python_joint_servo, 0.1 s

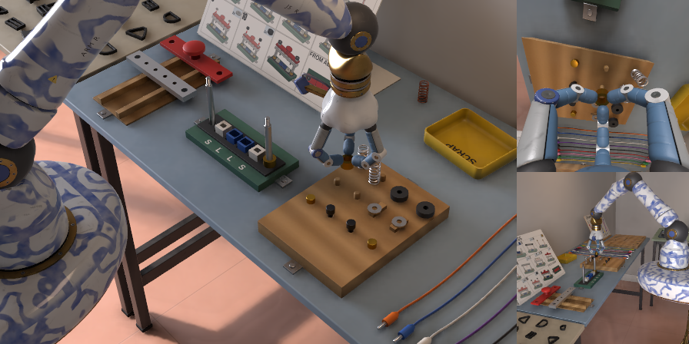R joints 19 40 -5 90 5 50 -5, 541 -196 96, 1 0 -100, 94 -34 1, 17, tips 0 -17 132, 14 7 132, -14 8 132. Torso joints 534. Base. Camera -204 -871 988, 47 57 -67, 74 -67 -5
arm.servo_j([0.326, 0.705, -0.089, 1.563, 0.080, 0.868, -0.093])
arm.gripper.move(0.017)
arm.move_thumb(0.000, -0.017, 0.132)
arm.move_index(0.014, 0.007, 0.132)
arm.move_middle(-0.014, 0.008, 0.132)
torso.move(0.534)
base.move(0.000, 0.000, 0.000)

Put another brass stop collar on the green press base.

arm.servo_j([0.252, 0.610, -0.077, 1.640, 0.062, 0.885, -0.056])
arm.gripper.move(0.002)
arm.move_thumb(0.000, -0.014, 0.130)
arm.move_index(0.009, 0.005, 0.129)
arm.move_middle(-0.008, 0.004, 0.128)
